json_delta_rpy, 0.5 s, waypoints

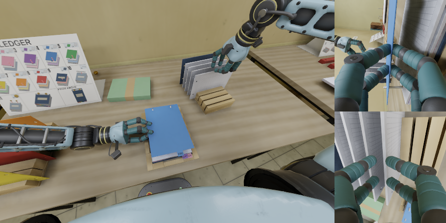R 507 -310 172, 32 5 -95, -94 -15 -32, 12, tips 18 -27 132, 19 1 127, -19 1 127, -19 -27 131. L 332 19 67, 4 -99 -10, -11 10 -99, 0, tips 18 7 130, 19 -4 130, -19 -6 130, -19 5 130. Base. Camera 125 -13 447, 58 -10 -80, -18 -98 0

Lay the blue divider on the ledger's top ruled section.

{"right": {"position": {"x": 0.1, "y": 0.8, "z": 0.5}, "thumb": {"thumb_x": 0.0, "thumb_y": 0.1, "thumb_z": 0.0}, "middle": {"middle_x": 0.0, "middle_y": -0.1, "middle_z": 0.0}, "ring": {"ring_x": 0.0, "ring_y": 0.5, "ring_z": 0.4}}, "left": {"position": {"x": -4.0, "y": 1.8, "z": -6.1}, "rotation": {"roll": 10.8, "pitch": 0.4, "yaw": -0.9}, "grip": 0.05, "thumb": {"thumb_x": 0.0, "thumb_y": 4.8, "thumb_z": -0.1}, "index": {"index_x": 0.0, "index_y": -5.3, "index_z": 0.3}, "middle": {"middle_x": 0.0, "middle_y": -5.3, "middle_z": 0.2}, "ring": {"ring_x": 0.0, "ring_y": 5.2, "ring_z": 0.2}}, "base": {"forward": -0.1, "left": 0.1, "turn_left": 0.0}}
